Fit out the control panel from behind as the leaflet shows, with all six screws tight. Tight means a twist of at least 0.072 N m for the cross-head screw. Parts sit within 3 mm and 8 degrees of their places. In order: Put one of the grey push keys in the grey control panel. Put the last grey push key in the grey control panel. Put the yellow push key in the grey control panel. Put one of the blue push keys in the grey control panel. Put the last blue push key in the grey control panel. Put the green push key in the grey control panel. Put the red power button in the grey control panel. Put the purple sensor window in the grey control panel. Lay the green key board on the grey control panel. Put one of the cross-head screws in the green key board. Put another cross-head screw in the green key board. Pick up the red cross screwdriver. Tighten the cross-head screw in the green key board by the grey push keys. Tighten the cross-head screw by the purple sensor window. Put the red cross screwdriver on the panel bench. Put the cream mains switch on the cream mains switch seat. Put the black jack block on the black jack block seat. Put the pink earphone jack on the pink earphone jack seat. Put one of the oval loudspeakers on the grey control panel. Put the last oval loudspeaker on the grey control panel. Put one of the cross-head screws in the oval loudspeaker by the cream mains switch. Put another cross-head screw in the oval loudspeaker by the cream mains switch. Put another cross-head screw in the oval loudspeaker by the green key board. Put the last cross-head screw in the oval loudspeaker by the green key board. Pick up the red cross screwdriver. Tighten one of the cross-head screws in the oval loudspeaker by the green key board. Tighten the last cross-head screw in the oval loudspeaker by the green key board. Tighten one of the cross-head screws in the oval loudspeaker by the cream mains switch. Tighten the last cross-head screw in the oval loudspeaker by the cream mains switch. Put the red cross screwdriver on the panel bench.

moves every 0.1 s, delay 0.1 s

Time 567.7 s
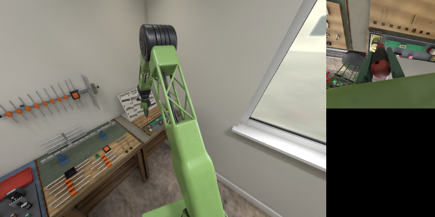C534 R459653445500600500528500596032e490508369

R500502500
R500502500
R500503500
hold
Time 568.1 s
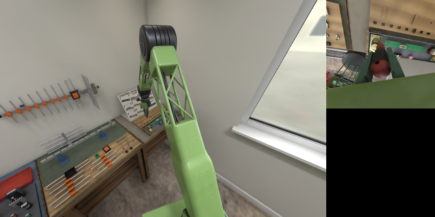C534 R459654445500600500528500596032e490508370

R500502500
hold
R500502500
R500503500
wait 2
R500504500500502500500
R500504500500512500500
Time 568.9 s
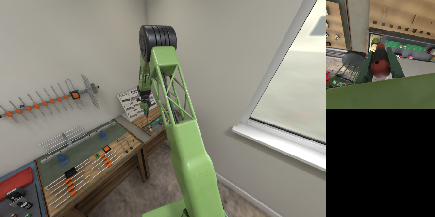C534 R459654445500600500529500596032e490509370

R500504500500522500500
R500504500500525500500
R500503500500526500500
R500504500500526500500
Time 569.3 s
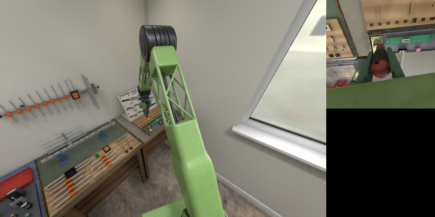C534 R459654445500600500561500579032e490509370

R500504500500526500500
R500503500500527500500
R500504500500527500500
R500504500500526500500
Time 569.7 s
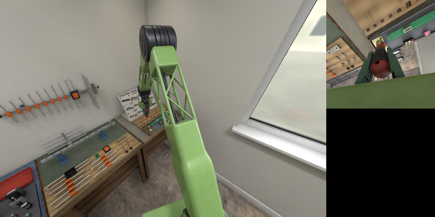C534 R459654445500600500587500549032e490509370

R500504500500526500500
R500503500500526500500
R500504500500526500500
R500504500500526500500
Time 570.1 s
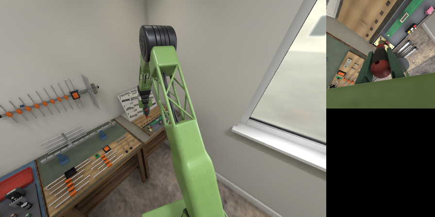C534 R459654445500600500599500512032e490509370

R500504500500526500500
R500503500500527500500
R500504500500527500500
R500504500500526500500
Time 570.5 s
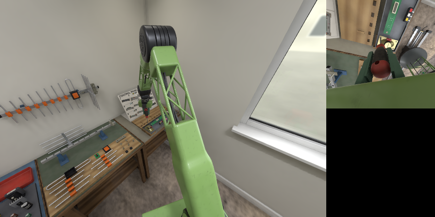C534 R459654445500600500596500471032e490509370

R500504500500526500500
R500504500500526500500
R500503500500526500500
R500504500500526500500
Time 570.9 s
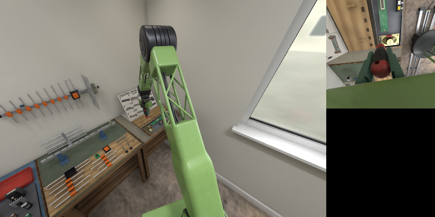C534 R459654445500600500577500437032e490509370

R500504500500527500500
R500504500500527500500
R500504500500526500500
R500503500500526500500
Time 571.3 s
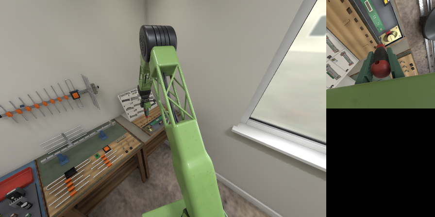C534 R459654445500600500546500411032e490509370

R500504500500526500500
R500504500500526500500
R500504500500526500500
R500504500500527500500
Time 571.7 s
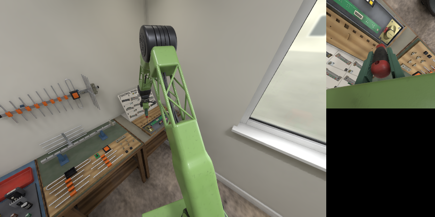C534 R459654445500600500513500401032e490509370

R500504500500527500500
R500504500500526500500
R500502500500523500500
R500499500
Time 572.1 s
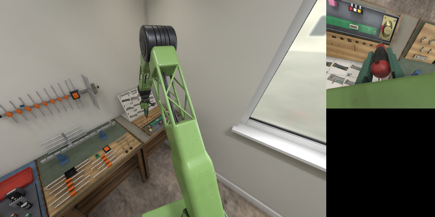C534 R459654445500600500470500405032e490509370

R500499500500501500500
R500499500500497500500
R500499500500496500500
hold
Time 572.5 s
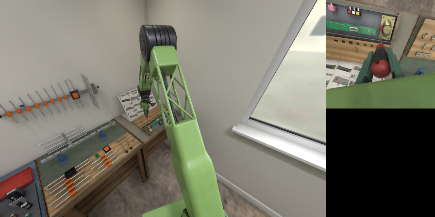C534 R459653445500600500472500404032e490508369

R500498500
R500497500
hold
R500499500
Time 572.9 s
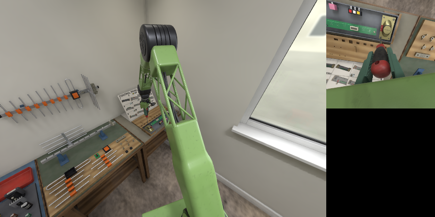C534 R459653445500600500472500404032e490508369

hold
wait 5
R500500500500496500500
R500500500500481500500
R500499500500467500500
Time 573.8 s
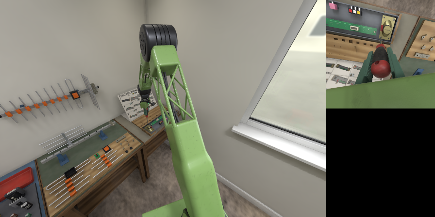C534 R459653445500600500479500402032e490508369

R500499500500462500500
R500500500500461500500
R500500500500461500500
R500500499500461500500
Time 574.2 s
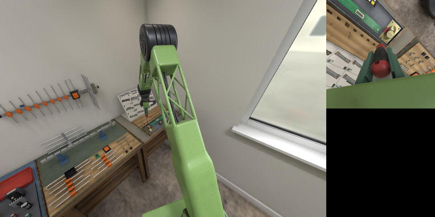C534 R459653445500600500537500407032e490508369

R500500499500461500500
R500500500500461500500
R500500500500461500500
R500499500500460500500
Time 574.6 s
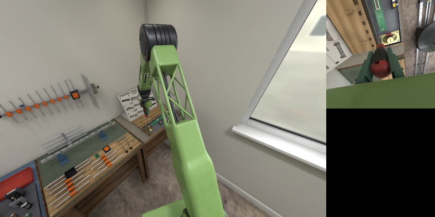C534 R459653445500600500583500444032e490508369

R500499500500460500500
R501500500500461500500
R501500500500461500500
R499500499500461499500
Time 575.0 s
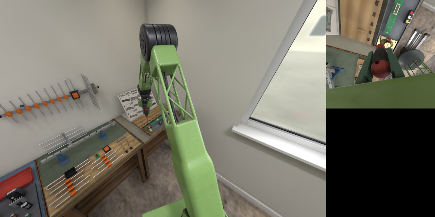C534 R459653445500600500600500502032e491508369

R498500499500461499500
R500500501499460500500
R501499502499460500500
R500500501500461500500
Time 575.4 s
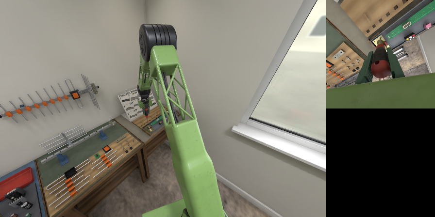C534 R459653445500600500585500553032e490508369

R499500500500461500500
R500500500500461500500
R500500500500464500500
R500499500500479500500
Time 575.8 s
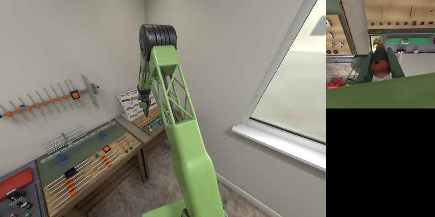C534 R459653445501600500533500595032e490508369

hold
hold
R500500500500500500500
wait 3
R500501500
R500502500
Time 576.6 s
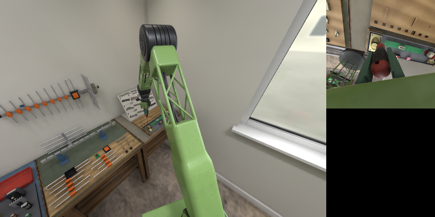C534 R459653445501600500521500598032e490508369

R500502500
R500502500
R499502500
R499502499
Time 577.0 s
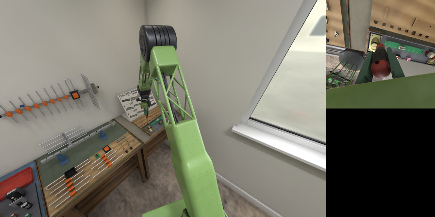C534 R459654445501600499521500598032e490509370

R500502499
hold
R500502500
hold
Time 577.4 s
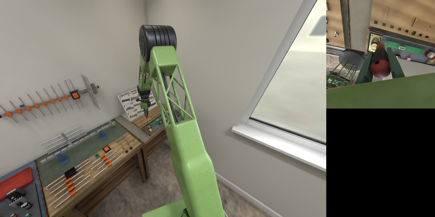C534 R459654445501600500521500598032e490509370

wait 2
R500503500
hold
R500504500
R500504499500502500500
R500504500500512500500
R500504500500522500500
R501503499500525501500
